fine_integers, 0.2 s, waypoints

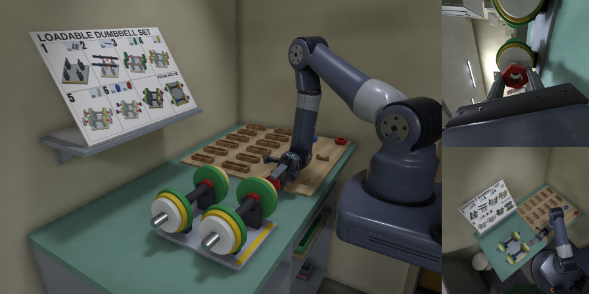R 361 62 85, 1 100 -1, 34 -1 -94, 46. Base. Camera 28 791 517, 53 -76 -37, -83 -56 -3
36060,6194,8476,-15682,-2672,-2748,4625,0,0,0

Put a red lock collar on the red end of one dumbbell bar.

35962,6516,8533,-15675,-2671,-2748,3669,1,16,4
